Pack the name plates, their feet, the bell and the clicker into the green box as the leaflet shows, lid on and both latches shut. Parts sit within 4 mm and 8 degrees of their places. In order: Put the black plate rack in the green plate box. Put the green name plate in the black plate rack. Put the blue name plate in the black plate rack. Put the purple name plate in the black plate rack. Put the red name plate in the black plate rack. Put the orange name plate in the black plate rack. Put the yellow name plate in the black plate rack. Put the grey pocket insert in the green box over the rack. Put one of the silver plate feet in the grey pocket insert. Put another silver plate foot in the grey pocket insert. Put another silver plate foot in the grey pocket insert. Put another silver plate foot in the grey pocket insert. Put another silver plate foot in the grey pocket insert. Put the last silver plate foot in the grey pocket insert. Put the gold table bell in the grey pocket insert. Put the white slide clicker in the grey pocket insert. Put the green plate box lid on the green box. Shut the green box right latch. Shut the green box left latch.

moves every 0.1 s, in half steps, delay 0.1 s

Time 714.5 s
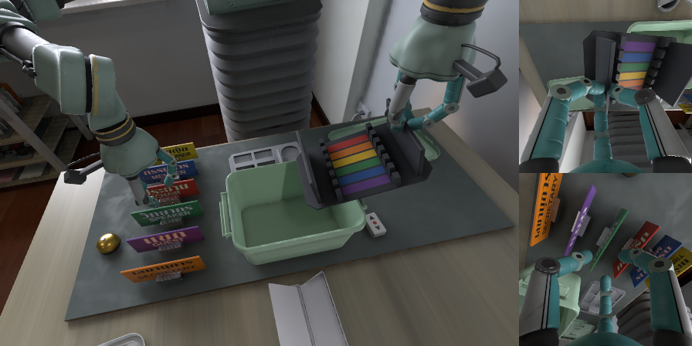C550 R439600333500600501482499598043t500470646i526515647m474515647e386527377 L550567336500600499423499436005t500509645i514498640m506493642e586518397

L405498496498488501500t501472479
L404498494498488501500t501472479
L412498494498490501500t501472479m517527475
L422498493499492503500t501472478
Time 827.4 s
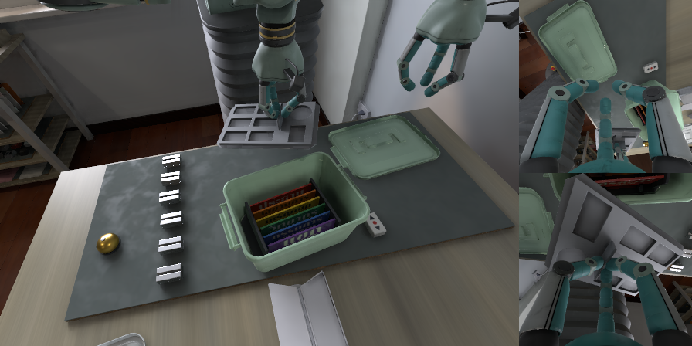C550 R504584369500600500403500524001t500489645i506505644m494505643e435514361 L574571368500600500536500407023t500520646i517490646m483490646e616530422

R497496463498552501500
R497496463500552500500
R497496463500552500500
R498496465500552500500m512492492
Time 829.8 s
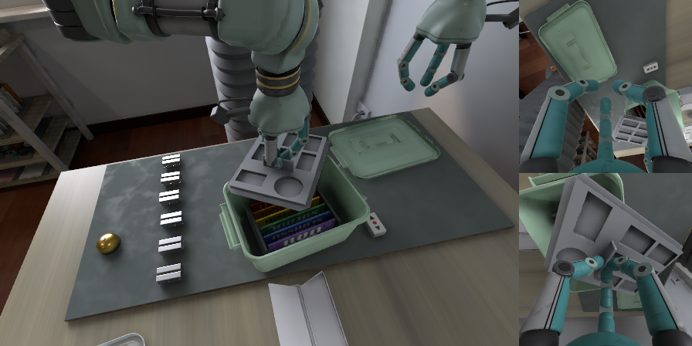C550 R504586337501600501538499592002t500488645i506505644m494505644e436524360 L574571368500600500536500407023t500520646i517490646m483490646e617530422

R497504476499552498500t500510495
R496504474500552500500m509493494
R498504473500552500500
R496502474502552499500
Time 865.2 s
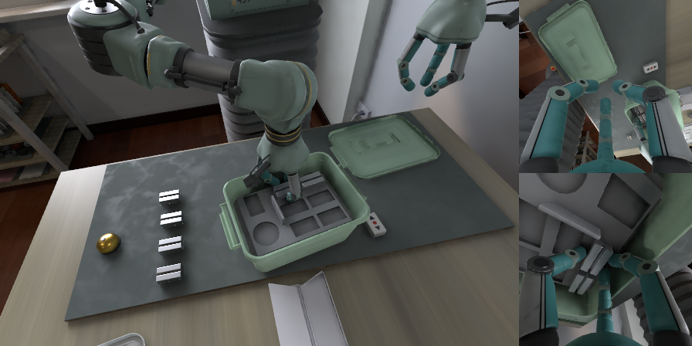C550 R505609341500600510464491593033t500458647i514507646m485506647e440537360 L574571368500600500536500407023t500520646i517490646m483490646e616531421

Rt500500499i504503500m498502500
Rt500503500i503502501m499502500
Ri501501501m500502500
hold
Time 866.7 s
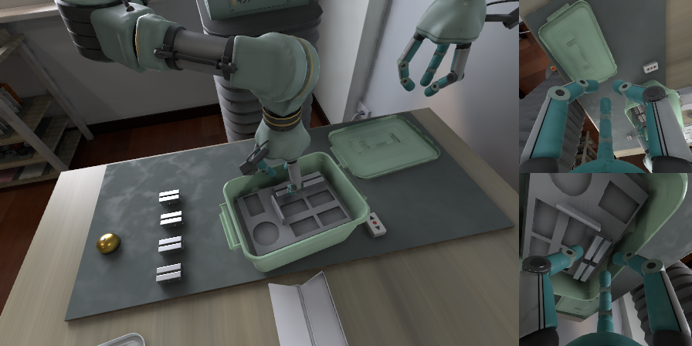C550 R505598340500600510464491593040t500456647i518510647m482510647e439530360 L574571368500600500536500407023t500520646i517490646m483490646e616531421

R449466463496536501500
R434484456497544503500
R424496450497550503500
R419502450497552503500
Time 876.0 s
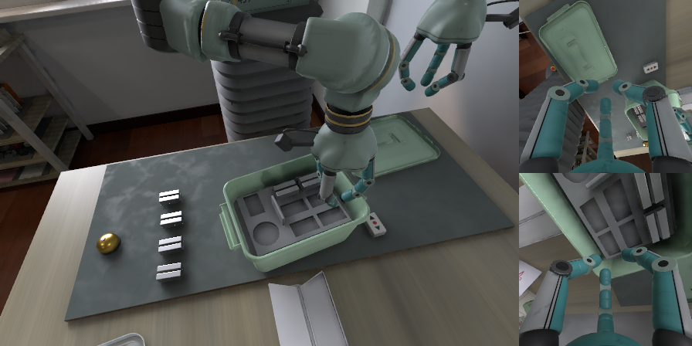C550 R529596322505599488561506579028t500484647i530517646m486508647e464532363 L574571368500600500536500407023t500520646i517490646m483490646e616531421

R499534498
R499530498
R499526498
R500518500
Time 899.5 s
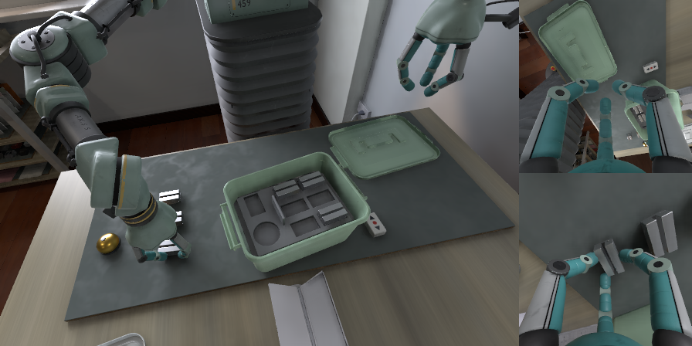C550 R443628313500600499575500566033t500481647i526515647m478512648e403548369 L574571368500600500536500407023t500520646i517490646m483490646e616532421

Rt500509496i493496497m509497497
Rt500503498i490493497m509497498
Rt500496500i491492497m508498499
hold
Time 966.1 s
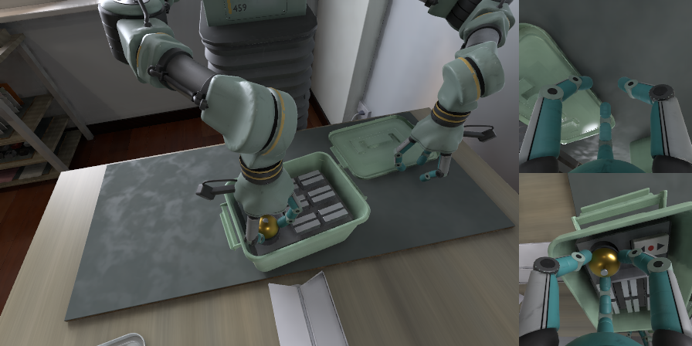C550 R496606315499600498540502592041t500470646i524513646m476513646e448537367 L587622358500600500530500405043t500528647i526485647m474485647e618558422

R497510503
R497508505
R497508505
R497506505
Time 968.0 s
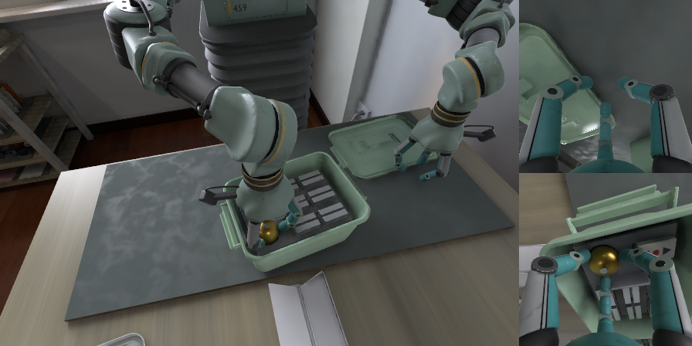C550 R496610315499600498540502592045t500467646i526514646m474514646e448539367 L587622358500600500530500405043t500528647i526485647m474485647e618558422

R497470505i501501500m498501500
R497464505i502502500m498502500
R499460504m498502500
R497456505
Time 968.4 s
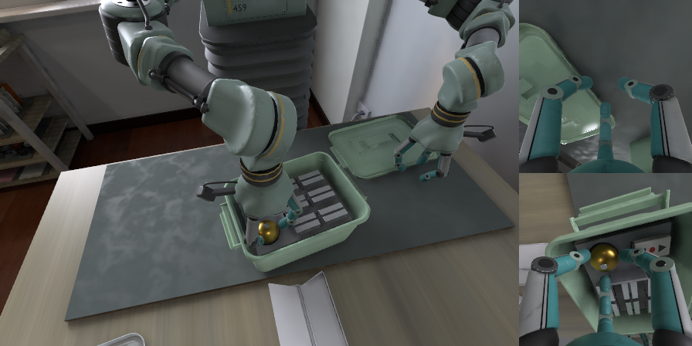C550 R496606315499600498540503592047t500467646i527515646m473515646e448537367 L587622358500600500530500405043t500528647i526485647m474485647e618558422

R499444504
R497430503
R489422505500504500500m499500500
R476422505500508500500
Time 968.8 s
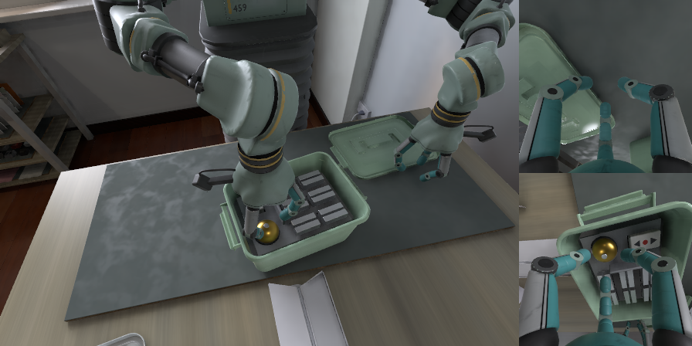C550 R496599315499600498540502592049t500467646i528516646m472516646e447532367 L587622358500600500530500405043t500528647i526485647m474485647e618558422

R454436508500518500500
R433452506500530500500
R416470507502538499500
R408480506501544497500
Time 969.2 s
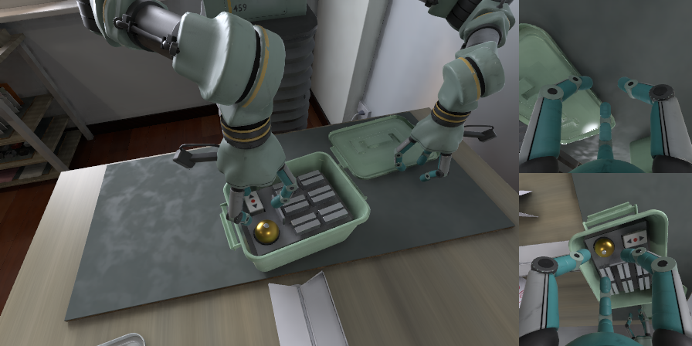C550 R491588315499600497547503588049t500467646i528516646m471516646e441525367 L587622358500600500530500405043t500528647i526485647m474485647e618558422

R404484507501544497500
R404482507501544497500
R404482509502544499500
R406484508502544499500
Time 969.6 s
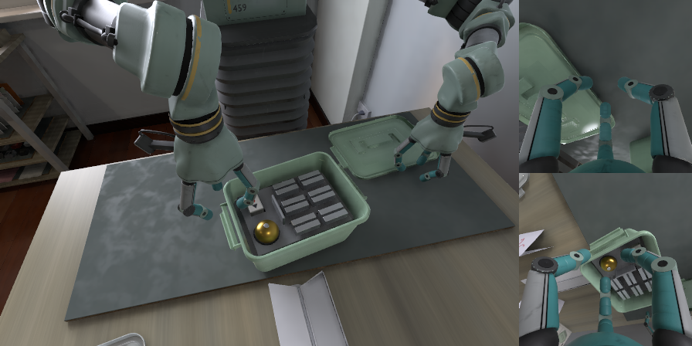C550 R477585315500600498566502575049t500467646i528516646m471516646e428523368 L587622358500600500530500405043t500528647i526485647m474485647e618558422

R414486508502540499500
R426488506502534499500
R445490504502524499500
R461492504502518499500
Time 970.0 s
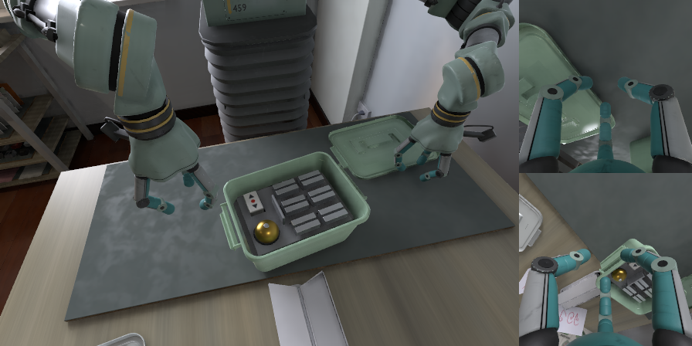C550 R463583316500600499582501558049t500467646i528516646m471516646e416522370 L587622358500600500530500405043t500528647i526485647m474485647e618558422

R478494503
hold
hold
hold
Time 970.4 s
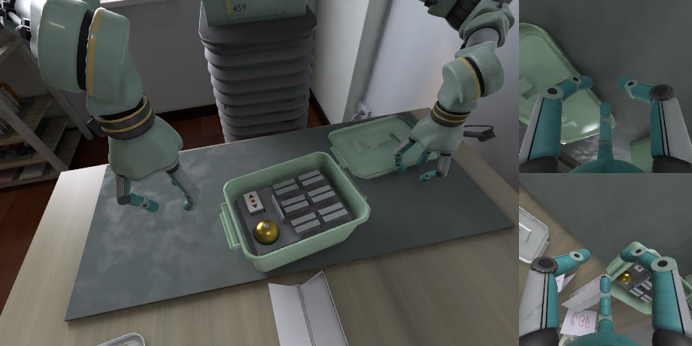C550 R458583316500600500586500551049t500467646i528516646m471516646e413522371 L587622358500600500530500405043t500528647i526485647m474485647e618558422

hold
R499498503
hold
R501498502
hold
hold
R499498503
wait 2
L502506499t500508500i506496500m494497500
L503514497t500513500i510494500m490495500
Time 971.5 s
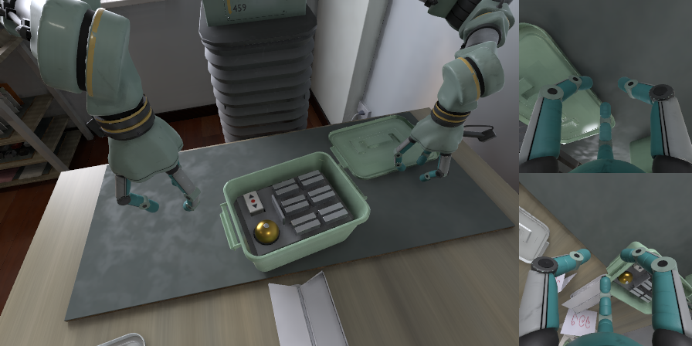C550 R459583316500600500586500551049t500467646i528516646m471516646e413522371 L587622358500600500530500405043t500528647i526485647m474485647e618558422

L507524496
L507528496500502500500
L506528498
R499498503 L502524499
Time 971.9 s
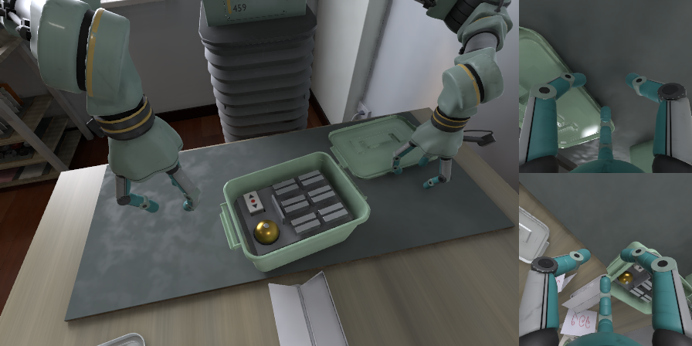C550 R458583316500600500586500551049t500467646i528516646m471516646e413522371 L588626358500600500530500405065t500541647i535480647m465480647e618559422

L498516507
L494508514
L492502521
L490500528
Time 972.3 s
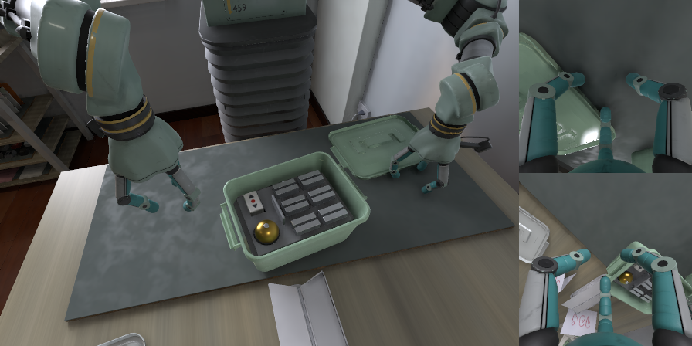C550 R459583316500600500586500551049t500467646i528516646m471516646e413522371 L588629358500600500529500404066t500541647i536480647m464480647e617561422

L490498535
L488498541
L486498548
L483498553
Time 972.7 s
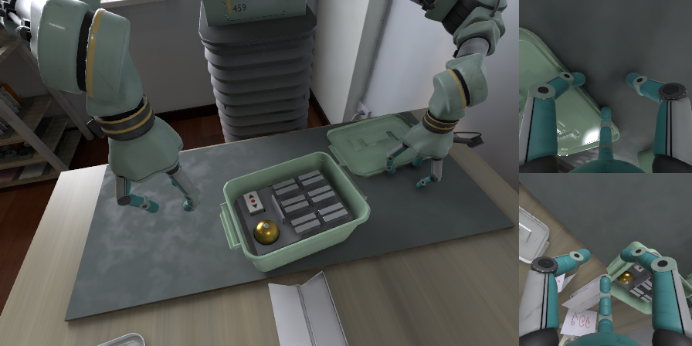C550 R459583316500600500586500551049t500467646i528516646m471516646e413522371 L587630363500600500529500404066t500541647i536480647m464480647e619561425

L482498558
L480496558
L482496558
L482496556
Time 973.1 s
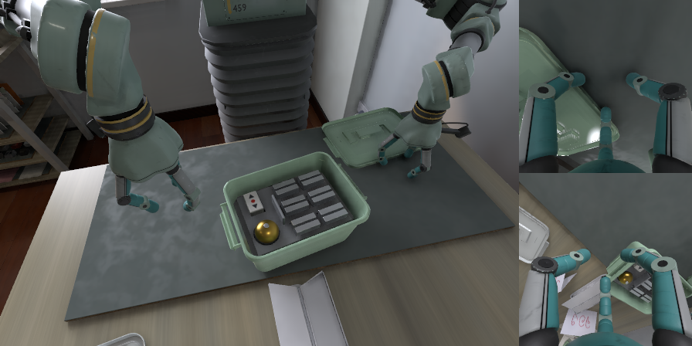C550 R459583316500600500586500551049t500467646i528516646m471516646e413522371 L584630371500600500529500404066t500541647i536480647m464480647e622561430

L484496551
L486496542
L490498528
hold
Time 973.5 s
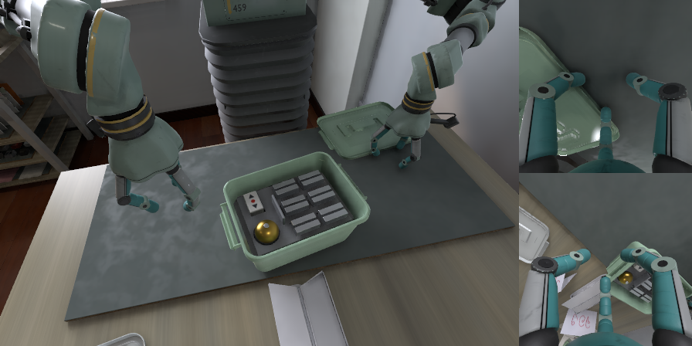C550 R459583316500600500586500551049t500467646i528516646m471516646e413522371 L581629379500600500529500404066t500541647i536480647m464480647e624561434

hold
hold
L500488500
L502478499
L503464497
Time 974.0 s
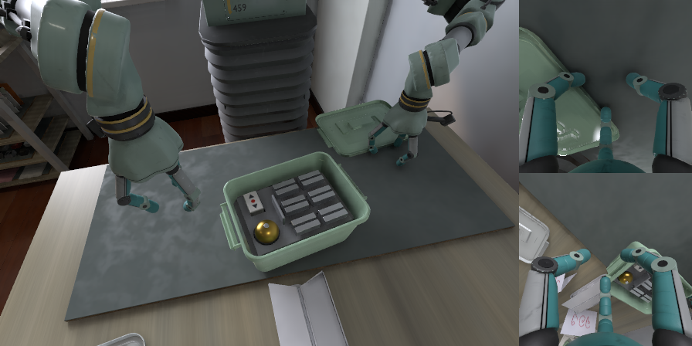C550 R459583316500600500586500551049t500467646i528516646m471516646e413522370 L581629380500600500529500404066t500541647i536480647m464480647e625561435

L503454495
L506440492
L508424491
L512406492
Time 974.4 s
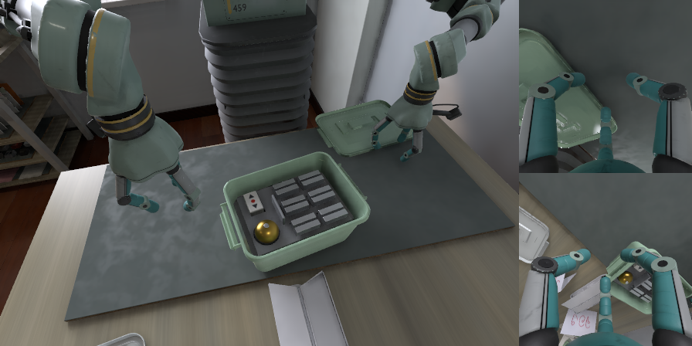C550 R459583316500600500586500551049t500467646i528516646m471516646e413522371 L582623379500600500529500404066t500541647i536480647m464480647e625558435

L513392496
L515382495
L515380495
L513390494
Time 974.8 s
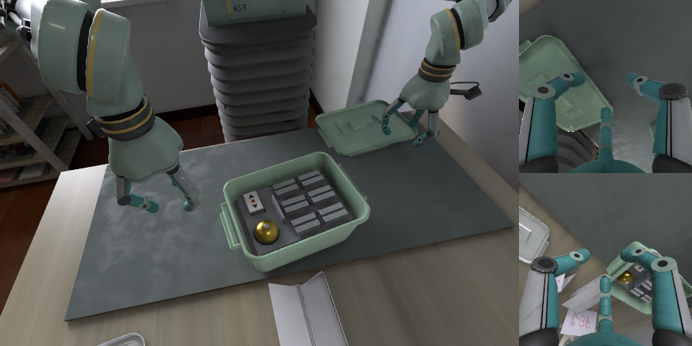C550 R459583316500600500586500551049t500467646i528516646m471516646e413522371 L584608378500600500529500404066t500541647i536480647m464480647e627550434

L511408496
L508432498
L506452498
L502472499
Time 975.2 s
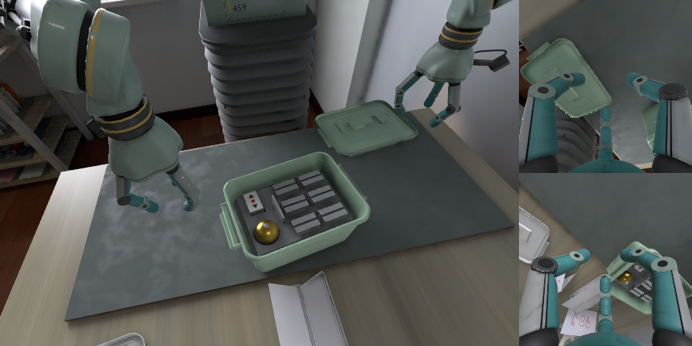C550 R459583316500600500586500551049t500467646i528516646m471516646e413522371 L586593377500600500529500404066t500541647i536480647m464480647e628543434

L500484500
hold
hold
hold
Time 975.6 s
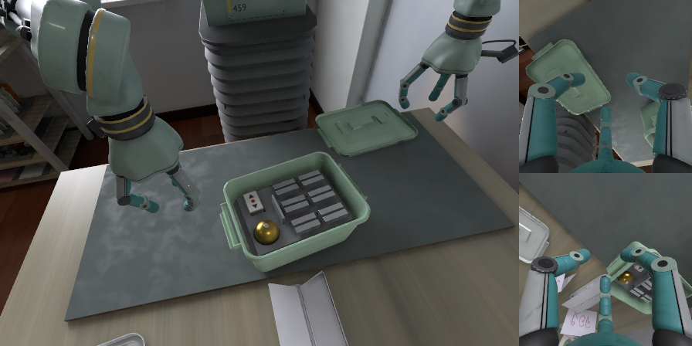C550 R459583316500600500586500551049t500467646i528516646m471516646e413522371 L587590377500600500529500404066t500541647i536480647m464480647e628541433

hold
B494495502
B483485505
B471475508
B463467510
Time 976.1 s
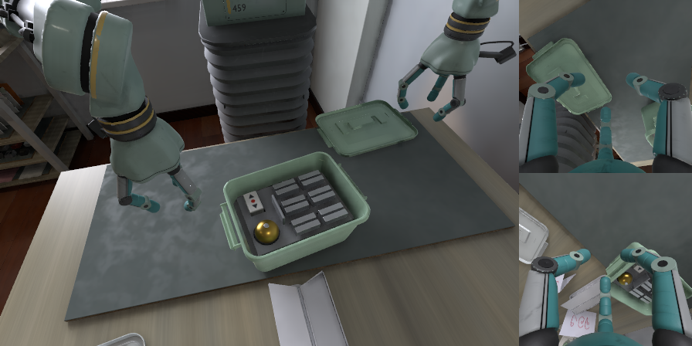C550 R458583317499600501585500552049t500467646i528516646m471516646e411522373 L586591379499600501530501405066t500541647i536480647m464480647e625541437

B457462512
B455460513
B457462513
B463467511
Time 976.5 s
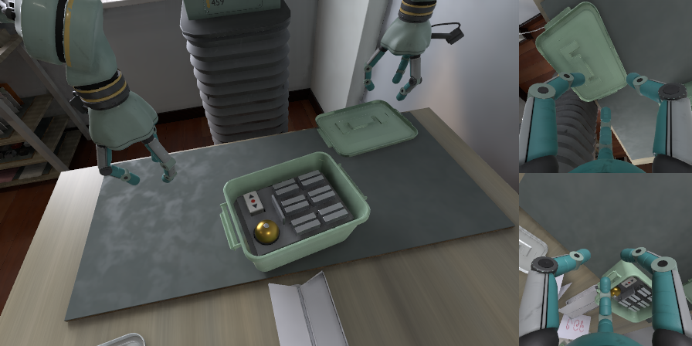C550 R444582332500600500584500555049t500467646i528516646m471516646e397522385 L570589398500600500533500406066t500541647i536480647m464480647e610541456

B472475508
B483485505
hold
hold
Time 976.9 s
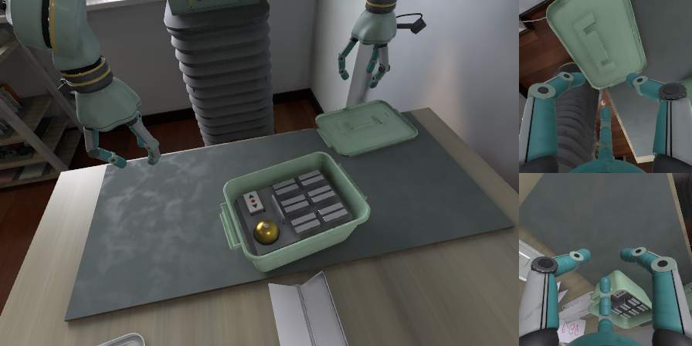C550 R435582342500600500582500557049t500467646i528516646m471516646e389522393 L559589411500600500535500406066t500541647i536480647m464480647e598541469

hold
hold
hold
hold
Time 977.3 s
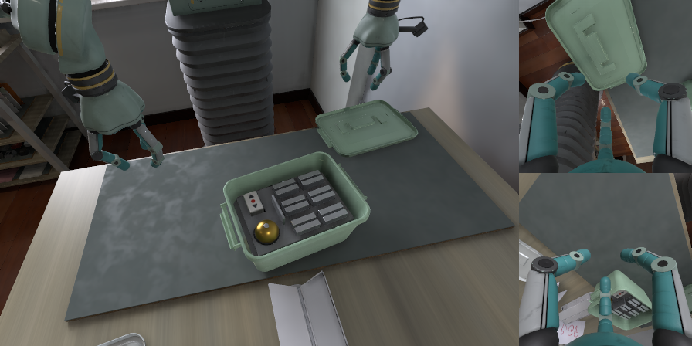C550 R437583340500600500582500557049t500467646i528516646m471516646e388522393 L561590410499600500535501406066t500541647i536480647m464480647e598541469

hold
hold
hold
R499498503
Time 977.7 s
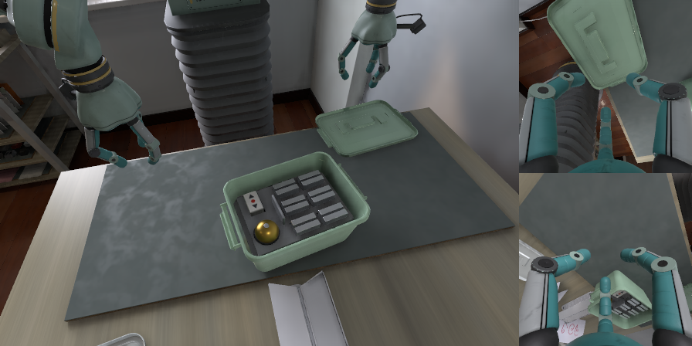C550 R436583341500600500582500557049t500467646i528516646m471516646e388522393 L560589411500600500535500407066t500541647i536480647m464480647e598541469

R497496503 L497498503
L495500504498504501500
L492506502499506503500
L490514501497510505500
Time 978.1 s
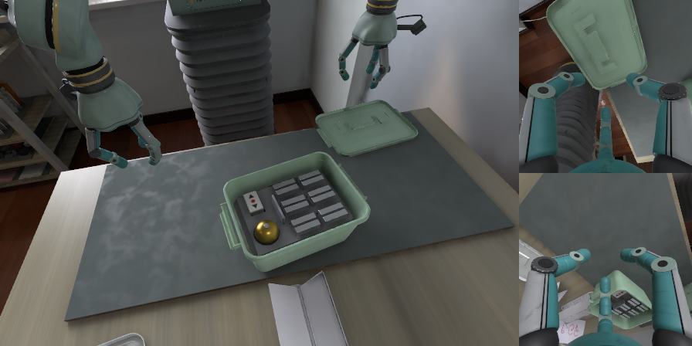C550 R436583341500600500582500557049t500467646i528516646m471516646e388522393 L560590410500600500535500406066t500541647i536480647m464480647e598541470

L487520500496512508500
L485524498494516508500
L479528500493518511500
L475532501491520513500e502516508
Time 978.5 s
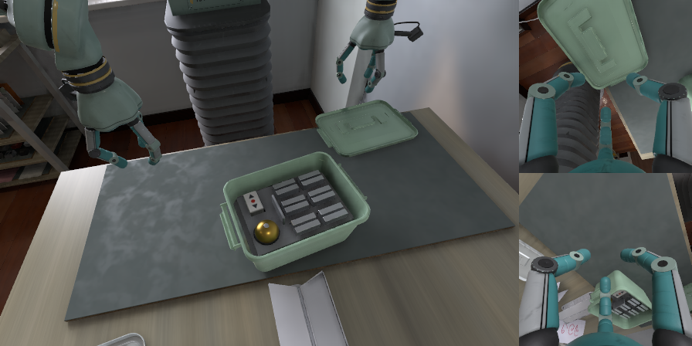C550 R436583341500600500582500557049t500467646i528516646m471516646e388522393 L559593410496600498529499404066t500541647i536480647m464480647e598543470

L471538503492522515500
L467542502491524518500
L463542503488526521500
L457544503486526523500e502526520
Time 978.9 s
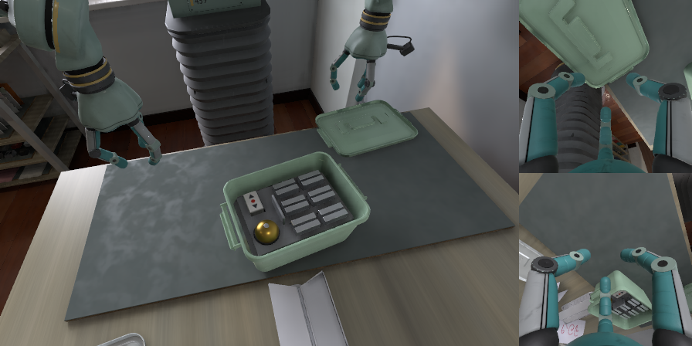C550 R436583341500600500582500557049t500467646i528516646m471516646e388523393 L555599410488599495518497402066t500541647i536480647m464480647e599546472

L452546507483526526500
L446544508481526527500
L442546509480524529500
L438542511477524532500e503530529
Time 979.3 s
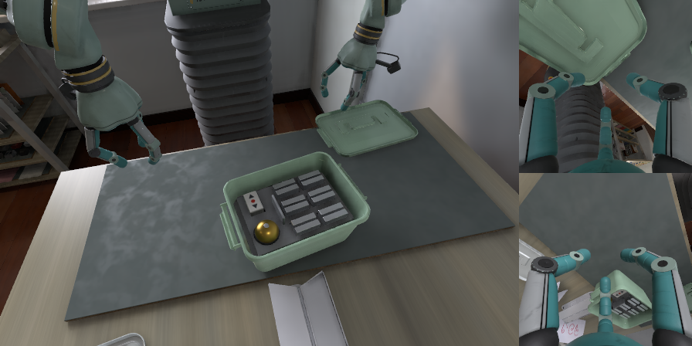C550 R436582341500600500582500557049t500467646i528516646m471516646e388522393 L547606410474596489504490401066t500541647i536480647m464480647e599550476

L436536511475522535500
L435530514473518535500
L434524516471514536500
L436518516469510537500
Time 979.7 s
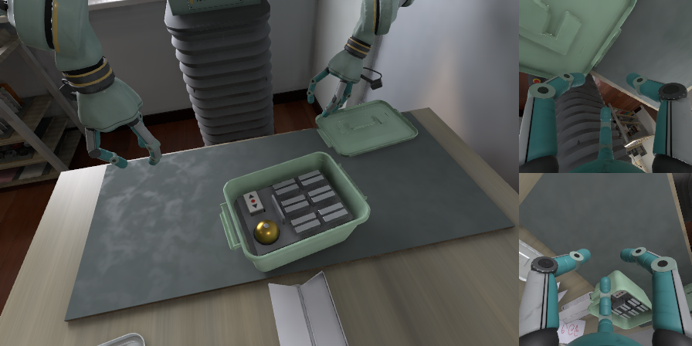C550 R436583341500600500582500557049t500467646i528516646m471516646e388522393 L537613411456588482495477403066t500541647i536480647m464480647e600555482

L440512514468506537500e502522541
L445506513466502538500
L451500511466496538500
L459496509465492536500
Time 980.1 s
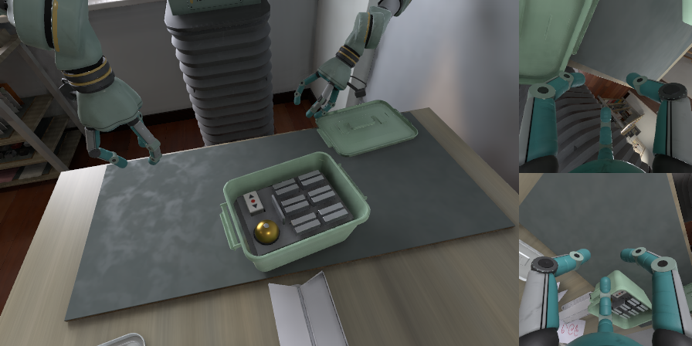C550 R436582341500600500582500557049t500467646i528516646m471516646e388522393 L527615413439574470497460408066t500541647i536480647m464480647e600559489

L464492505462488533500e501516537
L469488501460484527500
L473484500457482524500
L477482501458480521500e498516526
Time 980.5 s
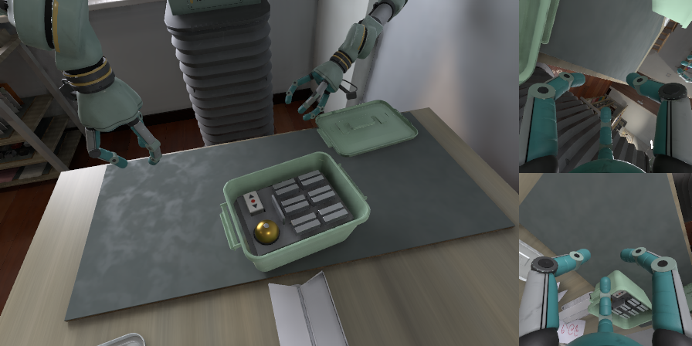C550 R436583341500600500582500557049t500467646i528516646m471516646e388522393 L521614413430554454510443418066t500541647i536480647m464480647e600561495

L486480502457476517500
L497482503460472514500
L508482504461468510500
L517482507464464507500
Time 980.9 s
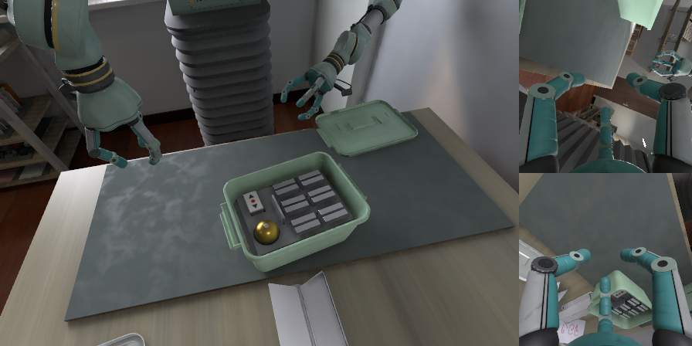C550 R436582341500600500582500557049t500467646i528516646m471516646e388522393 L518611412432535436525428435066t500541647i536480647m464480647e600563500

L526482511466462504500
L536484514469460501500e496508522
L543486518470458497500
L549488524473458494500
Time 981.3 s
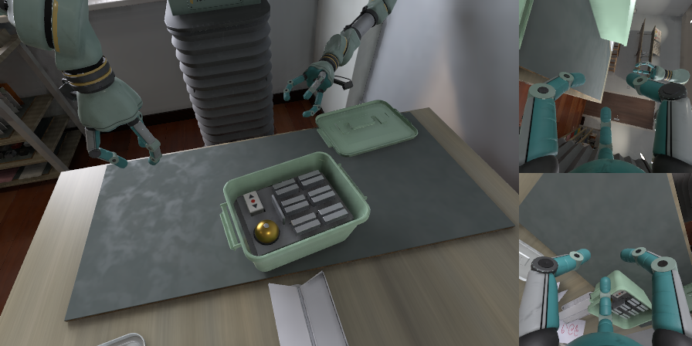C550 R436582341500600500582500557049t500467646i528516646m471516646e388522393 L522608413445519418538419456066t500541647i536480647m464480647e599565505

L553490530476456491500
L556492533481456487500
L559494536482456483500e498504520
L560494540485458479500
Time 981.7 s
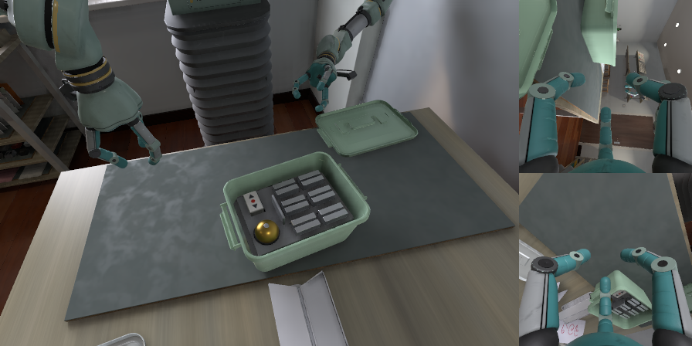C550 R436583341500600500582500557049t500467646i528516646m471516646e388522393 L531607417467509406542412476066t500541647i536480647m464480647e599565509

L560494544487460479500
L557494547491460478500
L555494550493462477500
L553492549494464475500e498504515
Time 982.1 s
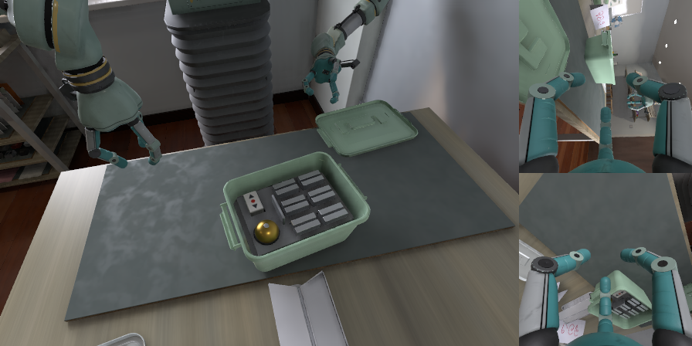C550 R436583341500600500582500557049t500467646i528516646m471516646e388522393 L541606423489505401535407491066t500541647i536480647m464480647e598565512

L549492550496466474500
L544492547497470476500
L540492548499472475500
L535490546499474477500
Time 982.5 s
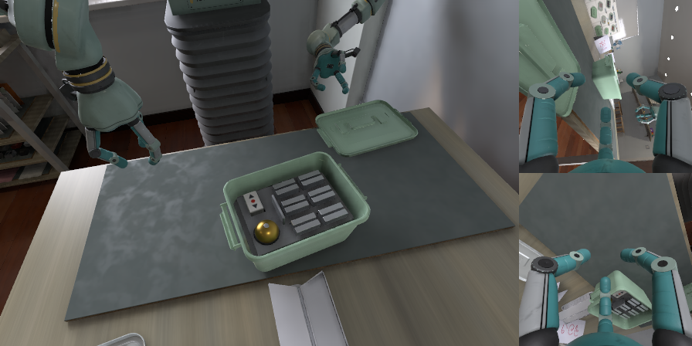C550 R436583341500600500582500557049t500467646i528516646m471516646e388522393 L550605431508503400523403499066t500541647i536480647m464480647e598565515

L530488543499478477500
L526488538500480479500
L523490535500482481500e499500503
L520490530501484483500
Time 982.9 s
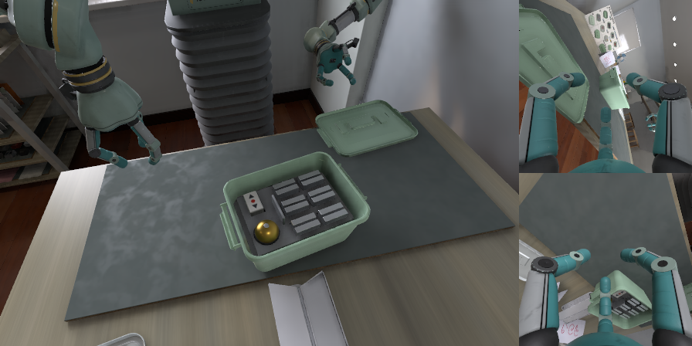C550 R436582341500600500582500557049t500467646i528516646m471516646e388522393 L556604438521502402511401501066t500541647i536480647m464480647e598565518

L514492525502488487500
L510492520501490489500
L507494517501492491500
L504494513
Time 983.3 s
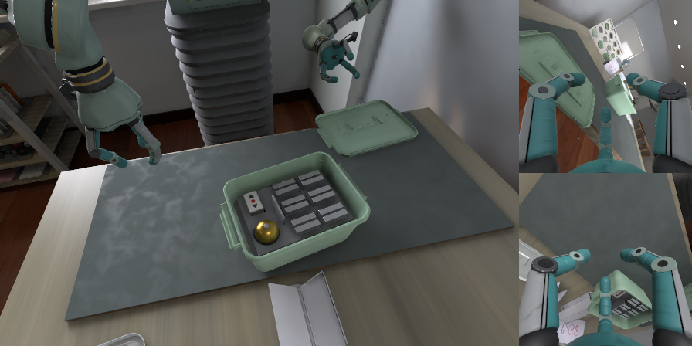C550 R436583341500600500582500557049t500467646i528516646m471516646e388522393 L559603442528501404503400500066t500541647i536480647m464480647e598565518

hold
L499496504
hold
hold
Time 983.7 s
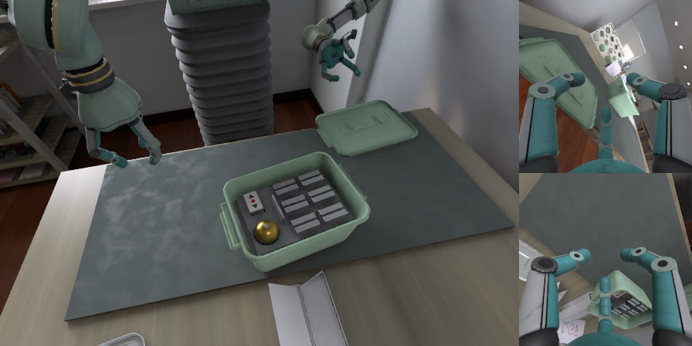C550 R436583341500600500582500557049t500467646i528516646m471516646e388522393 L560603443530500405500400500066t500541647i536480647m464480647e598565519

L499508498
L499520498
L501540496
L502560493
L503576491
